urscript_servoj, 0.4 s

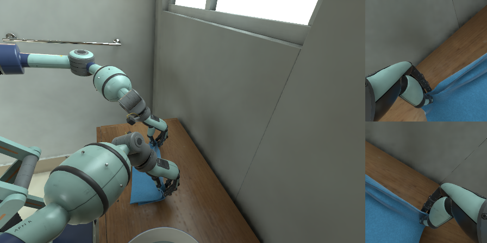R joints 78 52 -84 102 48 -70 66, 616 -264 48, 0 0 -100, 99 -16 0, 4, tips 15 35 125, 22 54 126, 4 54 126, -12 47 122. L joints 89 9 -98 76 56 -64 68, 652 -46 45, -1 1 -100, -99 15 1, 6, tips 16 -33 125, 21 -55 126, 4 -54 125, -12 -48 122. Torso joints 320. Camera 473 -627 548, 37 76 -53, 92 -37 11
servoj([1.3608, 0.9127, -1.4631, 1.7874, 0.8424, -1.2242, 1.1450]) # right
rq_move(244) # right
set_thumb([0.015, 0.035, 0.125]) # right
set_index([0.022, 0.054, 0.126]) # right
set_middle([0.004, 0.054, 0.126]) # right
set_ring([-0.012, 0.047, 0.122]) # right
servoj([1.5448, 0.1650, -1.7161, 1.3227, 0.9696, -1.1249, 1.1885]) # left
rq_move(238) # left
set_thumb([0.016, -0.033, 0.125]) # left
set_index([0.021, -0.055, 0.126]) # left
set_middle([0.004, -0.054, 0.125]) # left
set_ring([-0.012, -0.048, 0.122]) # left
set_torso([0.320])

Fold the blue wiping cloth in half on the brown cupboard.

servoj([1.3477, 0.8853, -1.4696, 1.7208, 0.8317, -1.1836, 1.1266]) # right
rq_move(255) # right
set_thumb([0.015, 0.037, 0.124]) # right
set_index([0.021, 0.050, 0.124]) # right
set_middle([0.004, 0.053, 0.125]) # right
servoj([1.5219, 0.1315, -1.7202, 1.2326, 0.9680, -1.0816, 1.1509]) # left
rq_move(255) # left
set_thumb([0.015, -0.038, 0.124]) # left
set_index([0.021, -0.052, 0.125]) # left
set_middle([0.004, -0.052, 0.124]) # left
set_torso([0.319])
